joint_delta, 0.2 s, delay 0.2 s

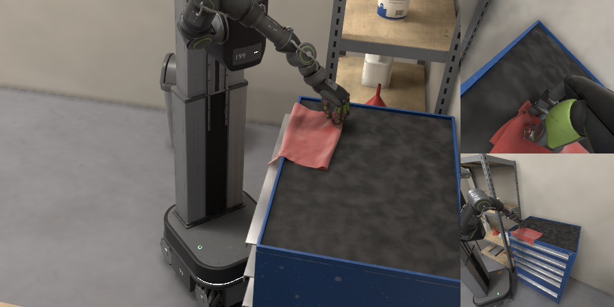R joints 145 14 39 115 -78 -18 50, 455 86 979, 1 2 -100, 77 64 2, 15, tips 16 35 114, 25 66 113, 6 66 114, -11 66 112, -27 65 99. Torso joints 774. Camera 1634 -1031 1976, -68 44 -58, 53 85 2

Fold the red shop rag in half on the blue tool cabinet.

R503512507502512488484501t500499500i500500501m500501500r500500500l500503500
